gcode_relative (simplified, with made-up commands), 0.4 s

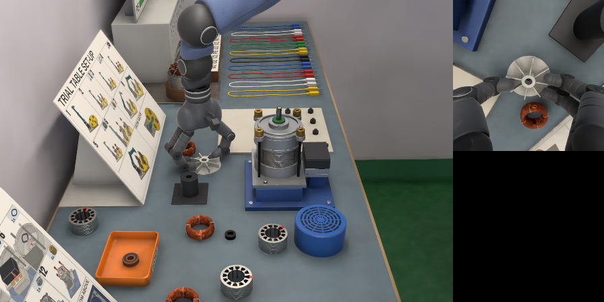R 867 -215 6, -1 0 -100, 65 76 -1, 48, tips 0 -36 158, 15 35 160, -15 35 160. Base. Camera 383 782 727, 33 -78 -53, -93 -37 -3

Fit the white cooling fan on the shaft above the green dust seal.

G91 G1 X-1.2 Y0.4 Z-3.9 A0.0 B0.0 C0.0 S48.5
